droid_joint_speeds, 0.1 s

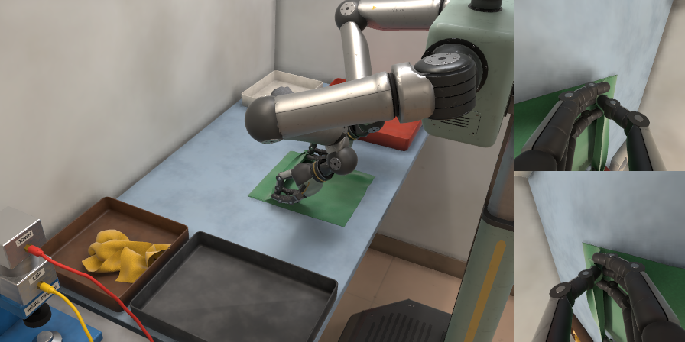R joints 85 4 -137 119 -84 -66 46, 457 -105 39, 72 -1 -70, -70 0 -72, 0, tips 0 -7 145, 23 0 144, 0 12 147, -23 1 146. L joints 76 24 -124 122 -73 -77 14, 459 129 36, 72 0 -69, 69 -1 72, 0, tips 0 6 144, 23 6 144, 0 -11 148, -23 0 145. Torso joints 778. Base. Camera -46 1226 933, 39 -73 -56, -88 -47 0

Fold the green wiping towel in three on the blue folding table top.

[0.14, -0.08, -0.11, 0.05, 0.27, 0.14, -0.10, 1.00, 0.000, 0.000, 0.000, 0.000, 0.000, 0.000, 0.000, 0.000, 0.000, 0.000, 0.000, 0.000, -0.10, 0.12, 0.23, 0.07, -0.09, 0.08, -0.13, 1.00, 0.000, 0.000, 0.000, 0.000, 0.000, 0.000, 0.000, 0.000, 0.000, 0.000, 0.000, 0.000, -0.005, 0.000, 0.000, 0.00]
